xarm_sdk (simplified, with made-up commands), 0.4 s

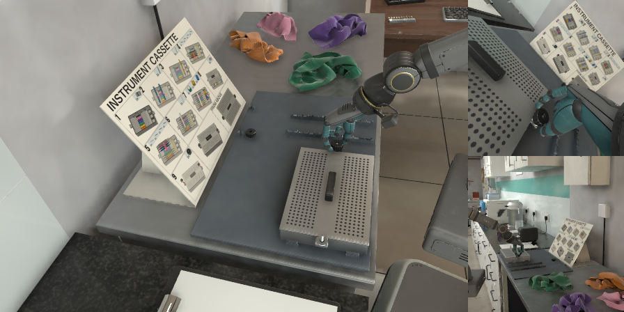R 412 135 62, 0 0 -100, 96 29 0, 8, tips -2 24 104, 28 52 105, 5 38 58. Base. Camera 189 779 642, 48 -57 -67, -82 -56 -11
arm.set_servo_cartesian([411.6, 134.9, 61.7, 179.9, -0.2, 106.9])
arm.set_gripper_position(85)
arm.move_thumb(-2.5, 24.2, 104.3)
arm.move_index(27.6, 51.6, 104.7)
arm.move_middle(5.4, 38.1, 58.5)
base.move(0.0, 0.0, 0.0)

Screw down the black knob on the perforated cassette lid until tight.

arm.set_gripper_position(0)
arm.move_thumb(8.3, 32.5, 104.1)
arm.move_index(21.4, 41.4, 102.1)
arm.move_middle(5.4, 38.1, 57.6)
base.move(0.1, 0.0, 0.0)
